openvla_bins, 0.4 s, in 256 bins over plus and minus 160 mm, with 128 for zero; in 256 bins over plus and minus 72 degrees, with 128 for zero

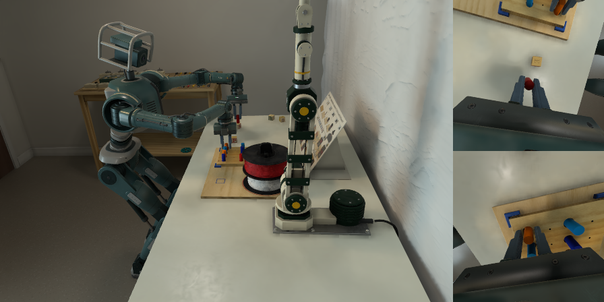R 0 -24 1745, 6 90 42, 99 -2 -11, 25. L 62 -186 1895, 3 99 10, -99 2 12, 16. Base. Camera 786, -6 -90 -44

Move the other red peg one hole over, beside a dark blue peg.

128 126 127 128 128 128 83 128 128 128 128 128 128 1 128 128 128
